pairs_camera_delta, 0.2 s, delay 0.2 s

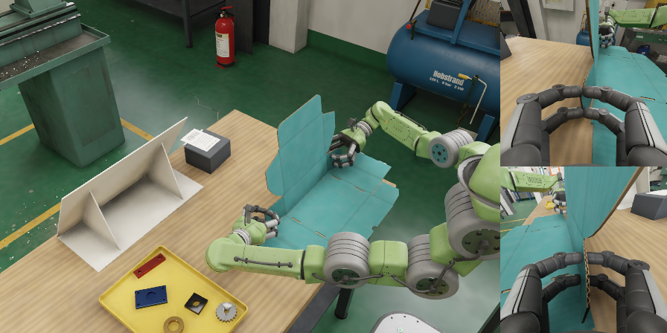R 266 -21 1472, -74 64 -22, -61 -49 63, 0, tips 18 -7 130, 18 8 128, -18 4 129, -18 -11 130. L 51 145 1288, 48 -30 82, 87 29 -41, 0, tips 18 5 129, 18 -9 129, -18 -7 131, -18 7 131. Base. Camera 1018, 0 -74 -67

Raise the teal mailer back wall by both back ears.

R: position x=+2 y=-1 z=+3 rotation rx=+0.0 ry=+0.2 rz=-0.2 grip=+2 thumb thumb_x=+0 thumb_y=-1 thumb_z=+0 index index_x=+0 index_y=+2 index_z=+0 middle middle_x=+0 middle_y=+2 middle_z=+0 ring ring_x=+0 ring_y=-2 ring_z=+0 | L: position x=-1 y=+4 z=-1 rotation rx=+0.0 ry=-0.1 rz=+0.1 grip=+1 thumb thumb_x=+0 thumb_y=+1 thumb_z=+0 index index_x=+0 index_y=-1 index_z=+0 middle middle_x=+0 middle_y=-1 middle_z=+0 ring ring_x=+0 ring_y=+2 ring_z=+0 | base forward=+0 left=+0 turn_left=+0.0
